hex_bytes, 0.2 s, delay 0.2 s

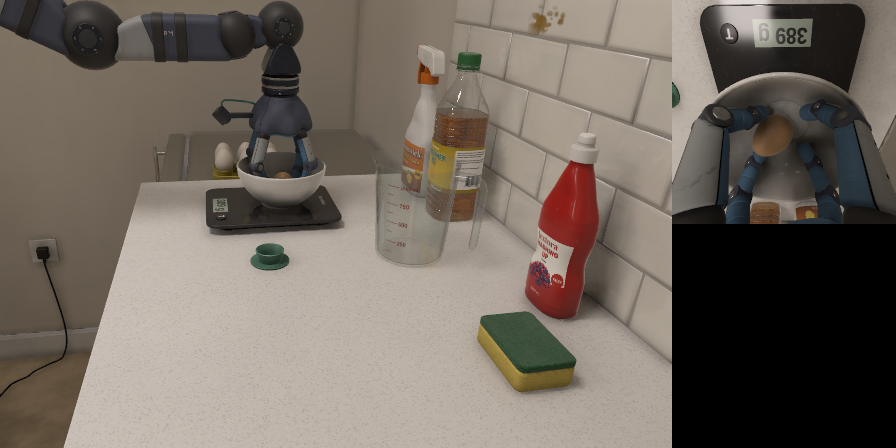R -82 316 878, 0 100 0, 54 0 84, 55, tips 0 -35 146, 36 0 147, 0 36 147, -36 0 146. Base. Camera 1281, 2 41 91, 100 -4 0

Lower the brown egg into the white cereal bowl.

800800692800800800A1A800800800800800800800800800800800800800800800
